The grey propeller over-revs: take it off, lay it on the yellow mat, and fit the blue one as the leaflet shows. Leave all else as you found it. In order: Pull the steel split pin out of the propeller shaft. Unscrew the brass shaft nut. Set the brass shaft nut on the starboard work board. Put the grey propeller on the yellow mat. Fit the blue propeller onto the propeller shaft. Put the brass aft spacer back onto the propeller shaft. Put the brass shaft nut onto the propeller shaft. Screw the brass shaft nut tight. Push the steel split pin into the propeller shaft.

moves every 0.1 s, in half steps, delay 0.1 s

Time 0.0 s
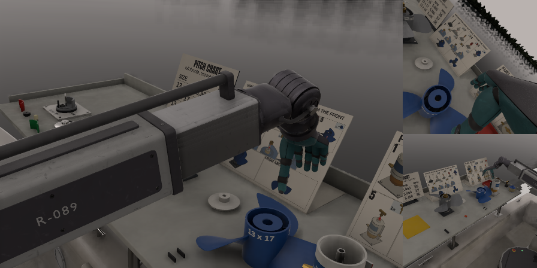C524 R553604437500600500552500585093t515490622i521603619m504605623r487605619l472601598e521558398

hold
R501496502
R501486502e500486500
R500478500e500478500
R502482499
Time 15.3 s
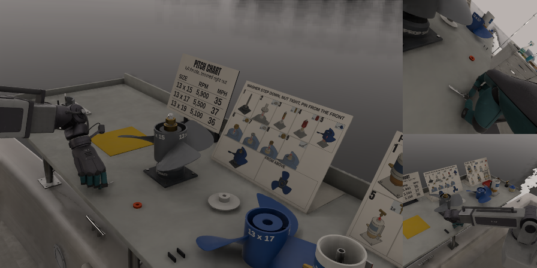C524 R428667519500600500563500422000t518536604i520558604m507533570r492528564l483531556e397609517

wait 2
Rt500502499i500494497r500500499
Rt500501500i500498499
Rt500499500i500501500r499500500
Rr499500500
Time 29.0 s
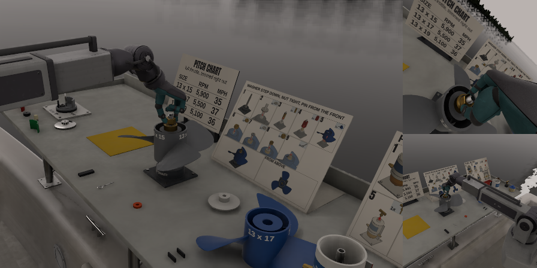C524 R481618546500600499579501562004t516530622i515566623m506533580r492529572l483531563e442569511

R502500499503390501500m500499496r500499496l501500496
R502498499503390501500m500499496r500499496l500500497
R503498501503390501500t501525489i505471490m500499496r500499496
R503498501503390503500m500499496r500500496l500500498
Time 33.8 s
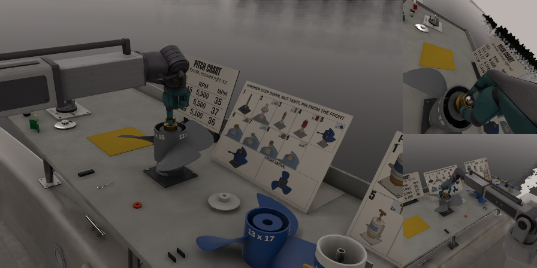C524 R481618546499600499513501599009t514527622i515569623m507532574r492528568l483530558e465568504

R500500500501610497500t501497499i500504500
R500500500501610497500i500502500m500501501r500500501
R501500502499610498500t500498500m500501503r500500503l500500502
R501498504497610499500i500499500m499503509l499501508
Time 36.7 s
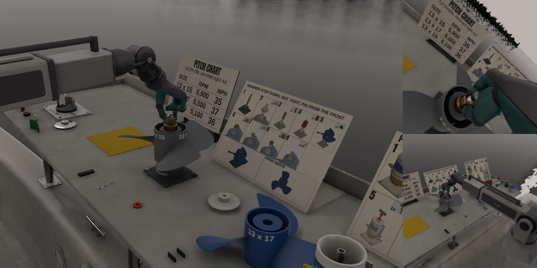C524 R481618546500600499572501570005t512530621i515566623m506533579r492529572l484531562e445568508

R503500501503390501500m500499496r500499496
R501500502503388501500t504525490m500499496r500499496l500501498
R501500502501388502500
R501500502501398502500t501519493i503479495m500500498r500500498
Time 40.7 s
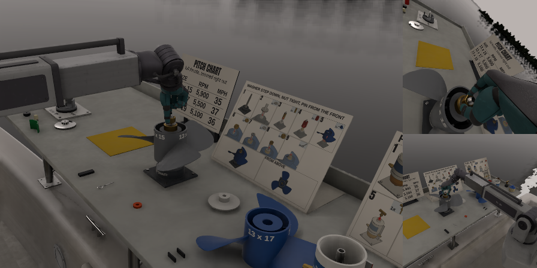C524 R480617546500600499498501600003t518530621i515565622m507532574r492528568l484530559e464568504

R509498501501436502500t499506498i501494499m500500501r500500499
R507498502501484502500t499500500i500501500r500500502l500499501
R505498503501542502500
R505500503499586503500t498500500i499500500r500500501
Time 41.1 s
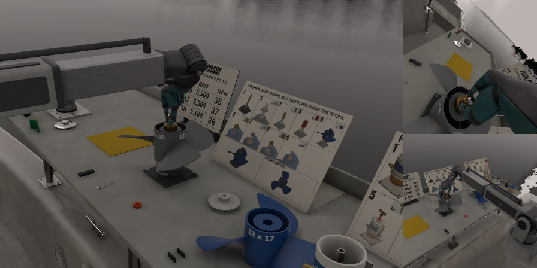C524 R481617545500600501454500589005t520529622i516567623m507532573r492528567l483530558e476568508

R503500501498606501500t499500500i500499500
R502500499499610498500t499498500i500501500
R500500500501612497500t500497499
R501500502501610497500i500502499
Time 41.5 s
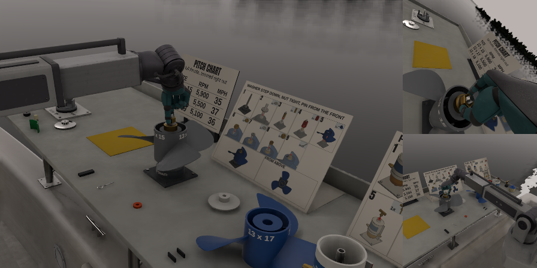C524 R481617545499600499523501597008t518528622i515569623m507532574r492528568l483529558e459568503

R499498503499608498500
R499498503499610498500
R501498502499612498500
R501500504497610499500t499498501i500501501m500501503r500500503l500501505
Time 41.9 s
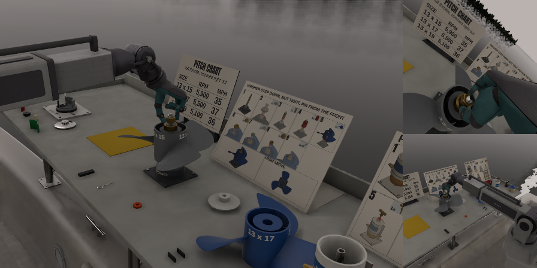C524 R481617545498600501587501550011t518525621i515571622m507532574r492528568l483529558e442568511

R501498504497610499500t498497501r499502505
R503498503497610499500m499503509r499501505l499502509
R503500503496610499500
R503500503496612501500t499500500m500501504r500501503l500501504
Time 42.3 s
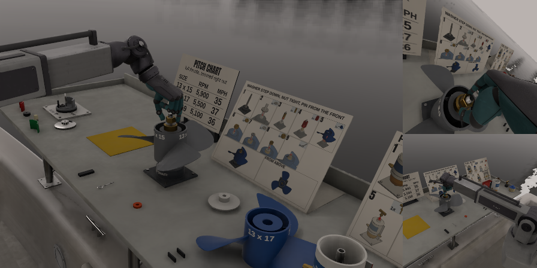C524 R481617546499600502596501471015t516523622i515572623m507533578r492529573l483530564e438568530

R501500502496610501500m500501503r500501503l500501502
R500500500496604501500m500501503r500501502l500501502
R502498499496564501500i500501500r500501502l500501502
Rm500501503l500501502
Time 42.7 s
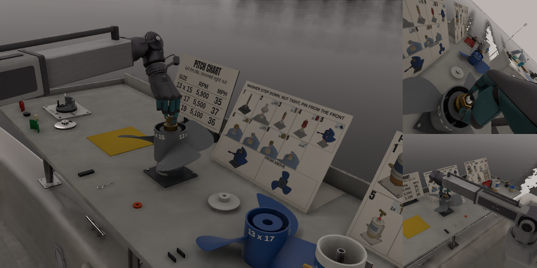C524 R481617546501600501545501411016t515523622i515572623m506535584r491530577l482532568e449568549

R500500500499504503500m500501502
Rl500500502
hold
Rt500502500i500498500
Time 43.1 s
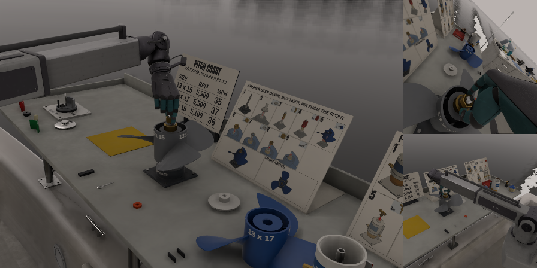C524 R481617546500600501536500407017t515523622i515573623m506536587r491531578l482532570e452568551

Rt500505500i500495500
R503500501500490500500
R503500501500452500500t500504500i500494499
R502500499500414500500t500503499i500494499
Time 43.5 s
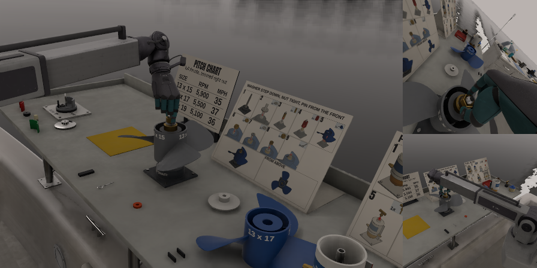C524 R482617546500600500543500410012t515526622i515570623m506536587r492531578l481532571e452568550

R499500498502396499500t501512496i502486497m500499497r500499497l501500497
R500500500502390499500t502521492i503478494m500498496r500499496l502499496
R500498500501388497500t502525490i504474492m500498496r500499496
R500498500501388497500m500498496r500499496l502500496
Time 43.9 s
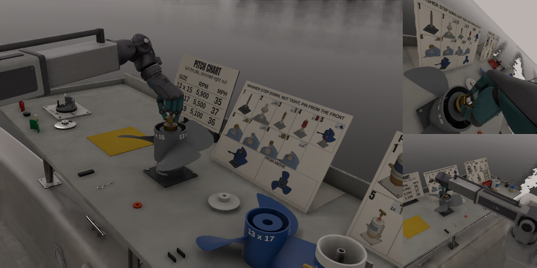C524 R481617546499600500594501465006t516529621i515565622m506535584r492530576l482531568e440568536

R500498500502390499500m500498496r500499496l502500496
R502498499502390499500m500498496r500499496l501499496
R502498499504390499500t501523491m500499496r500499496l501499496
R502498499504390501500m500499496r500499496l500499496
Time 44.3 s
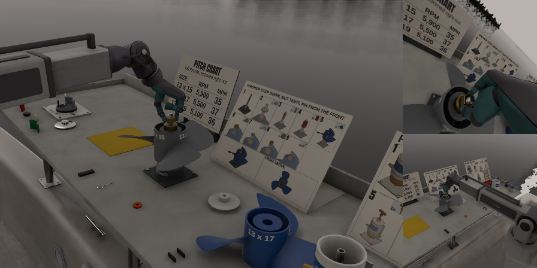C524 R481617546499600499590501544005t516529621i515565622m507533579r492529572l484531563e440568516

R502498499503390501500m500499496r500499496
R502498499503390501500m500499496r500499496l500500498
R502500499503390501500m500499496r500500496l500501498
R503500501503388501500
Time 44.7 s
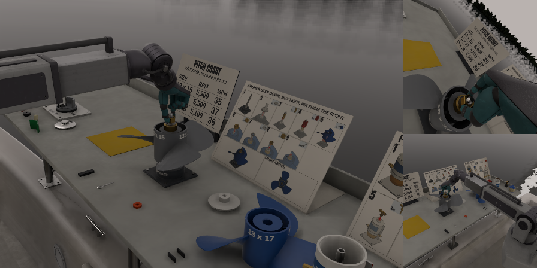C524 R481617546500600499529501596004t516530621i515565622m507532575r492528567l483530558e454568504

R503500501503390501500i504474492m500500497r500500497
R504498501503398503500t500518493i503481495r500500498
R504500501501436504500t500506498i501494499m500500501r499500500
R503500501501484502500t499500500i500501500r500500501
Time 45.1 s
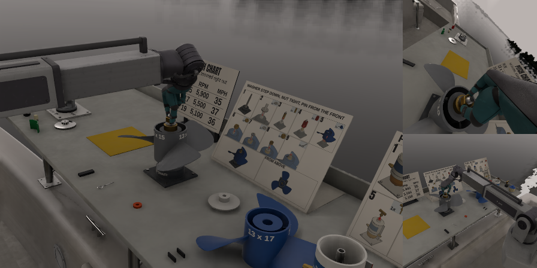C524 R481617546500600501456500590004t517529621i515565623m507532572r492528565l483531557e474568507

R501500502500542500500t499500500
R501500502499586503500t499500500i500501500
R500500500501606502500t500499500
R500500500500610500500t501498500i500502500
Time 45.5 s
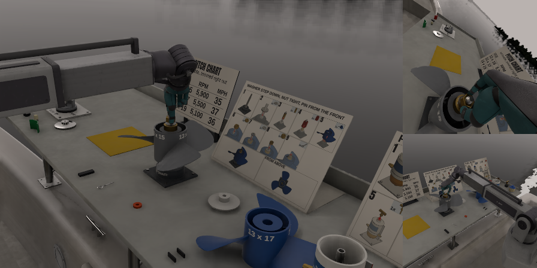C524 R481617546499600500493500600008t515527622i515568623m507532574r492528566l483531557e470568505

R500500500499610498500i500502500
R501498502499610498500t501499499
R501498502499610498500
R501498502499610498500t500498500i500501500m500500504r500501505l500500502
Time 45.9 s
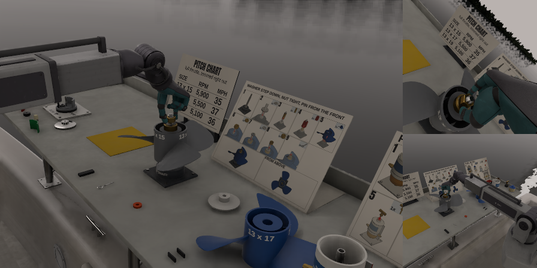C524 R481617546498600500568501573011t516525621i515570623m507532574r492528566l483531557e449568505

R501498502499610496500t499498501m500503509r499501506l499500509
R501498502499612496500i500501500m500503509r499502508l499501507
R501500502497610499500i500501500r499502507l499501507
R501500502497612499500m499501503r500501503l500501502
